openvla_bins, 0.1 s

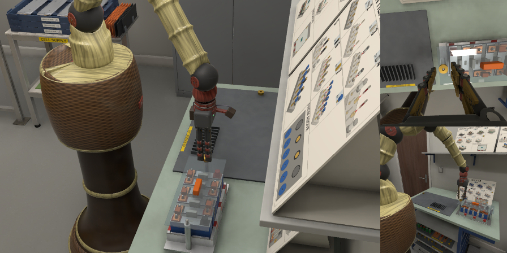R 53 79 1528, 4 80 59, -25 58 -77, 40. Base. Camera 1136, -4 -80 -59

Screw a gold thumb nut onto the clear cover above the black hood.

131 123 133 128 122 124 78 128 128 128
